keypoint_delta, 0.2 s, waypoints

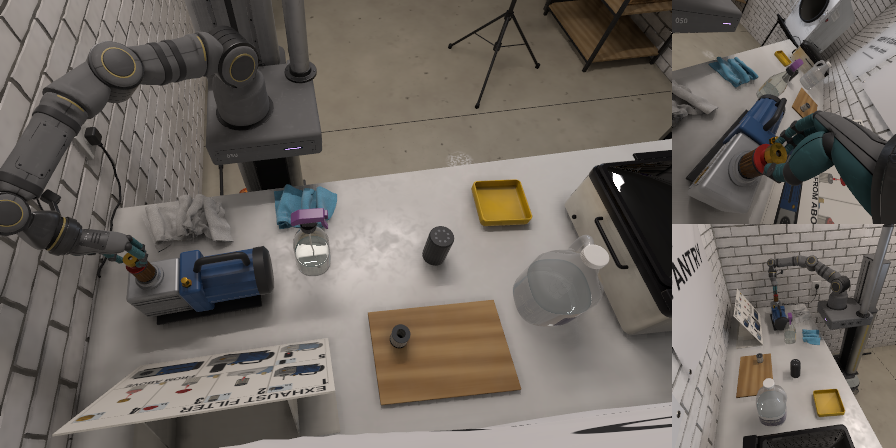R -409 694 335, 0 100 0, 100 0 4, 26, tips 14 19 105, 19 58 106, 3 56 105. Base. Camera 923, -1 86 51, 100 2 0

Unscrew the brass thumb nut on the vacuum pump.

R499500502492501526507501474t499494500i499508500m500509500 B500500500
